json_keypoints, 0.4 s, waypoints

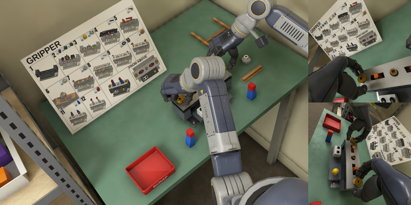R 571 -154 113, 0 -1 -100, 51 86 -1, 30, tips 16 24 124, 24 69 125, 6 70 125, -10 41 57, -22 40 52. L 569 26 112, 0 0 -100, -96 -30 1, 31, tips 15 -24 124, 24 -71 126, 6 -70 125, -10 -40 61, -22 -40 55. Base. Camera 38 369 940, 55 -26 -79, -60 -79 -16
{"right": {"points": [570.7, -153.4, 232.6, 557.7, -175.9, 112.8, 583.3, -132.5, 112.4], "thumb": [15.6, 23.7, 124.5], "index": [24.2, 68.5, 124.9], "middle": [6.1, 69.6, 125.0], "ring": [-9.7, 41.2, 57.4], "little": [-21.7, 40.4, 52.3]}, "left": {"points": [570.1, 26.6, 231.7, 544.9, 18.7, 111.9, 594.1, 33.9, 111.6], "thumb": [15.4, -23.9, 124.4], "index": [24.3, -70.7, 125.7], "middle": [6.0, -70.0, 124.9], "ring": [-9.9, -40.2, 60.9], "little": [-22.0, -39.8, 55.3]}, "base": [0.0, 0.0, 0.000]}

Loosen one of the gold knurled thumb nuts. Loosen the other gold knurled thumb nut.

{"right": {"points": [572.6, -153.1, 232.3, 546.6, -155.1, 112.5, 597.0, -150.4, 112.1], "thumb": [15.4, 23.4, 124.5], "index": [24.2, 70.2, 124.9], "ring": [-9.7, 40.9, 62.5], "little": [-20.8, 38.9, 57.7]}, "left": {"points": [571.0, 26.1, 231.7, 550.1, 42.1, 111.8, 591.4, 11.0, 111.6], "thumb": [15.1, -23.7, 124.4], "index": [24.4, -70.8, 125.7], "middle": [6.0, -69.5, 124.8], "ring": [-9.9, -40.3, 63.5], "little": [-21.2, -39.3, 58.6]}, "base": [0.4, 0.1, -0.001]}
